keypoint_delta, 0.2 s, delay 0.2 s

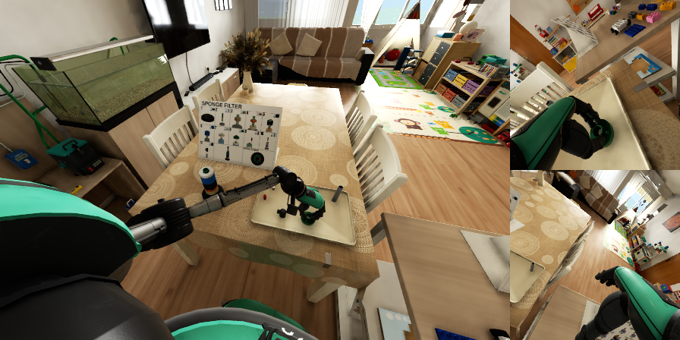R 487 138 166, 0 100 0, 39 0 92, 96, tips 15 -12 123, 21 106 124, 4 106 125, -13 107 122, -28 104 102. L 188 571 327, 3 100 0, -100 3 7, 20, tips 15 -30 124, 24 -64 125, 6 -65 125, -10 -42 59, -22 -41 54. Base. Head 23 42. Camera 614, -2 71 71, 100 2 0

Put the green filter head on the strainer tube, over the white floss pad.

R500500500 L500483500515499499486499501t501494499i499504499m500503499r500500500l500500500 E500500
